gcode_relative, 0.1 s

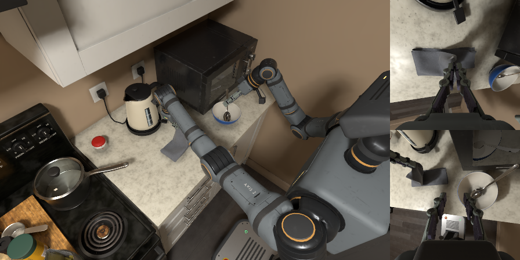R 526 -233 1105, 45 24 -86, 3 -97 -25, 40. L 654 -17 1027, 1 -26 -97, 13 -96 26, 4. Camera 181 463 1816, 38 -50 -78, -76 -65 4

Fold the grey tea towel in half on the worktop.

T2 G91 G1 X1.4 Y-7.6 Z-8.6 A-2.5 B-0.5 C0.4 S0.0
